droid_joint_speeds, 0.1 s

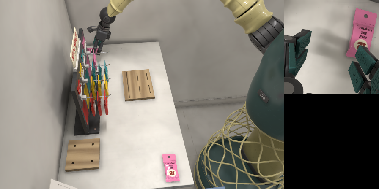R joints 137 41 -12 86 -28 -20 -4, 777 -722 89, 37 -12 -92, -25 -97 2, 74. Torso joints 604. Base. Camera 836 439 951, -19 -63 -75, -96 28 0

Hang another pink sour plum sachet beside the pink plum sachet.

[-0.58, 0.09, 0.39, -1.02, 0.14, -1.31, -0.38, 0.34, -0.002, 0.000, 0.000, 0.00]
